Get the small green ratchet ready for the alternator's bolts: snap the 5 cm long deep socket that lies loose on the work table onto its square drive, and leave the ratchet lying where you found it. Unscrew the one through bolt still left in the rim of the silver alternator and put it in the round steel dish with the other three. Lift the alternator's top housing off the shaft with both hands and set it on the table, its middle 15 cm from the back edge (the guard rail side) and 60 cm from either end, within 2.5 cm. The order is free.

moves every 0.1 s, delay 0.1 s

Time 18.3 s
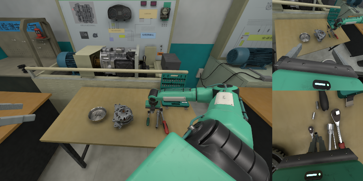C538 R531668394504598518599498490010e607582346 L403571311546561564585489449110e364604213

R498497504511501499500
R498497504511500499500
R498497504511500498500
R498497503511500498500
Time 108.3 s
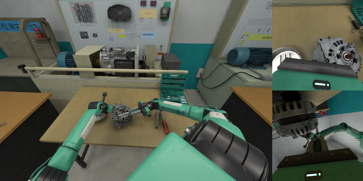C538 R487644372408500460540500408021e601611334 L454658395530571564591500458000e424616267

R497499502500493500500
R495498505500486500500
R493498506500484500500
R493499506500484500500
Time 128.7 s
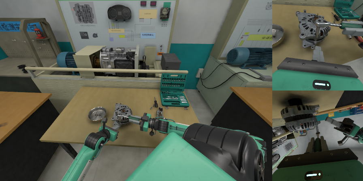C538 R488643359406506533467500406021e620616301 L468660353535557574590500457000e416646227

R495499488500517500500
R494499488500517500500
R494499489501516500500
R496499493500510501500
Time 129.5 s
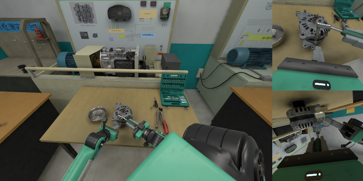C538 R485643353421505561439499421021e604638264 L468660353535557574590500457000e416646227

R506498508501484500500
R507498511500480500500
R506499511500480500500
R504498511500481500500
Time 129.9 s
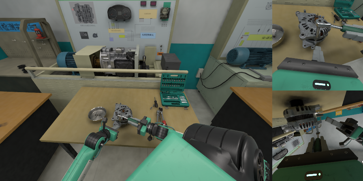C538 R487643357409505541459500409021e615626285 L468660353535557574590500457000e416646226

R503498511500481500500
R502498511500481500500
R502498512500481500500
R501498512501481500500
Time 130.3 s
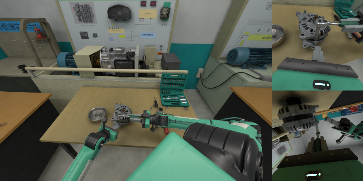C538 R488643362401505513487499401021e620608313 L468660353535557574590500457000e416646226

R500498512501481500500
R499498512500481499500
R499499511500481499500
R497499511500481500500
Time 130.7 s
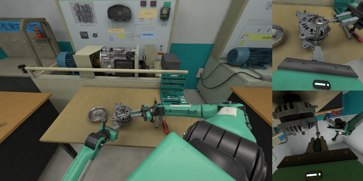C538 R488643368402505483517500401021e614598331 L468660352535557574590500457000e416646226

R496499510500481500500
R494498510500481500500
R494498509500481500500
R493498508500481500500
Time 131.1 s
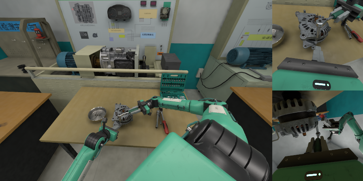C538 R486643373411505454546500411021e602602340 L468660352535557574591500457000e416646226

R492498508500481500500
R491498507500481500500
R491498505500484500500
R497498499500498500500
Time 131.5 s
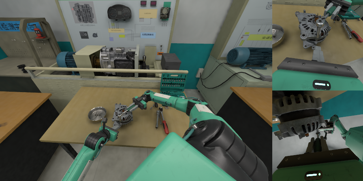C538 R483643378430506429571500430021e580610350 L468660352535557574591500457000e416646226

R504499492500512501500
R510499487500519501500
R510498487500520500500
R507498487500519500500
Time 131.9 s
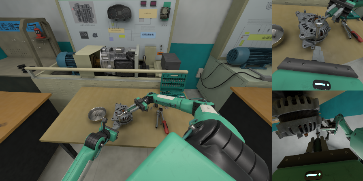C538 R485643375417506445555500417021e591607346 L468660352535557574590500457000e416646226

R506499487500519500500
R506499487500519501500
R505498486500519500500e527489479
R504498486500519500500e525493477
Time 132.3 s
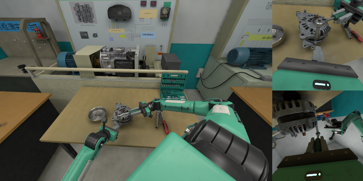C538 R487643370404505471529500404021e606600338 L468660352535557574590500457000e416646226

R503498486500519501500
R501499486500519501500
R500499486501519500500
R500499486501519500500
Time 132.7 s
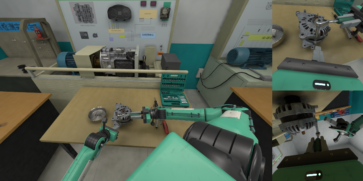C538 R488643365400506501499500400021e617599327 L468660352535557574590500457000e416646226

R499499486500519501500
R498499486500519501500
R497499486500519500500
R496499487500519500500
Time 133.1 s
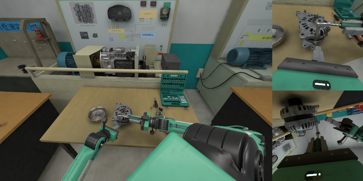C538 R488643359405506530470500405021e620613305 L468660353535557574590500457000e416646226

R495499488500519500500
R494499488501519500500
R494499489501517500500
R499499498501503501500
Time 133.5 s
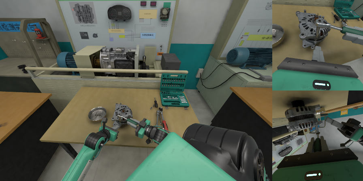C538 R486643355417506556444500417021e611632276 L468660353535557574590500457000e416646227

R504499507500488501500
R507499512500481500500
R506499511500480500500
R504498511501481500500
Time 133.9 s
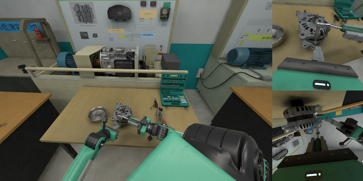C538 R487643357409505540459499409021e616626286 L468660353535557574590500457000e416646226

R503498511501482499500
R503497511500481499500
R502498512500481500500
R501498512500480500500
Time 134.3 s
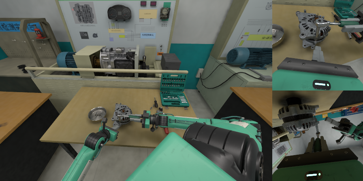C538 R488643363401505509491500400021e619603320 L468660353535557574591500457000e416646226

R500498512500480500500
R499498512500481500500
R499498511500481500500
R498498511500481499500
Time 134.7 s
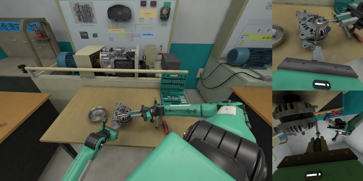C538 R488643368402505483517500402021e613597332 L468660352535557574590500457000e416646226

R496499510500481499500
R494499509500481500500
R494499509500481500500
R493498508500481500500
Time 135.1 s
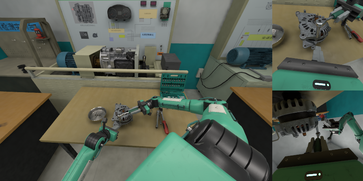C538 R486643373411505454546500411021e602601341 L468660352535557574591500457000e416646226

R492498508500482500500
R491498507499481500500
R491498505499484501500
R497498498500497501500
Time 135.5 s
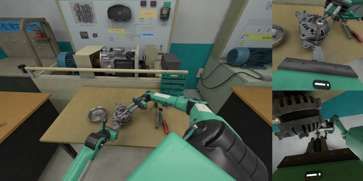C538 R483643378430506429571499430021e580609350 L468660352535557574591500457000e416646226

R504498491500512501500
R509498487500519501500
R509498487500520500500
R507499487500519500500
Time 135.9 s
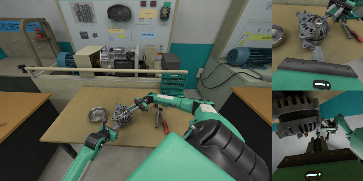C538 R485643375417506445556500417021e590607346 L468660352535557574590500457000e416646226

R506499487500519500500
R506498487500519500500
R506498486500519500500e527488481
R504498486501519500500
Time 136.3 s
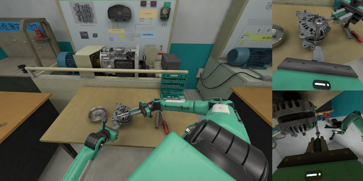C538 R487643370404505471529500404021e606599338 L468660352535557574590500457000e416646226

R503498486501519501500
R501498486500519501500
R500499486500519501500
R500499486500519500500
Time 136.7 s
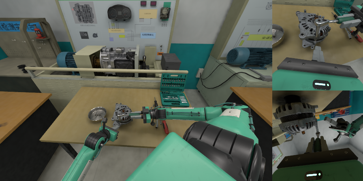C538 R488643365400505501499500400021e616597328 L468660352535557574590500457000e416646226

R499499486500519500500
R498499486501519501500
R497499487501519501500
R496499487500519500500
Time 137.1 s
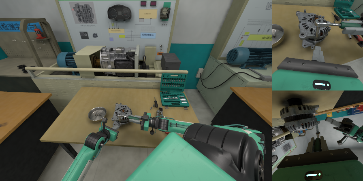C538 R488643359406505533467500406021e620617299 L468660353535557574590500457000e416646227

R495499487500519500500
R494499488501519501500
R494499489500518500500
R496498493500512500500
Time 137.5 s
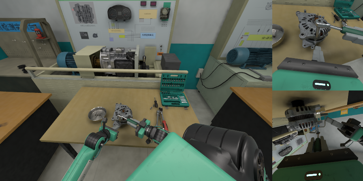C538 R486643355417506556444500417021e611633275 L468660353535557574590500457000e416646227

R498499497
hold
hold
R504499504501492500500
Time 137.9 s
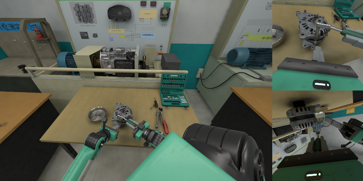C538 R485643354421506561439499421021e603639263 L468660353535557574590500457000e416646227

R506499508501484500500
R507499511500480500500
R506499511500481500500
R504498511500481500500
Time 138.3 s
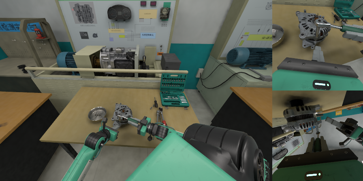C538 R487643358407505537463500407021e618621294 L468660353535557574590500457000e416646226

R503498511500481499500
R502498512500481499500
R502498512500481500500e492463553
R501498512500481500500
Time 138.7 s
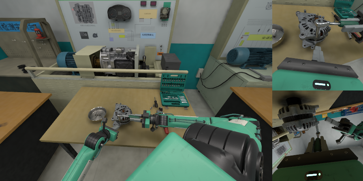C538 R488643363401505509491500400021e619601321 L468660352535557574590500457000e416646226

R500498511500481500500
R499498511500481500500
R499498511500481500500
R497498511500481500500
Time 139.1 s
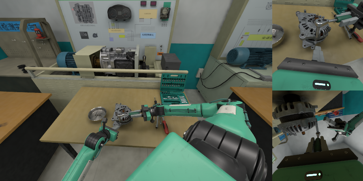C538 R488643368402505483517500401021e613596333 L468660352535557574590500457000e416646226

R496499510500481500500
R494499509500481500500
R493499509500481500500
R493498508500481500500
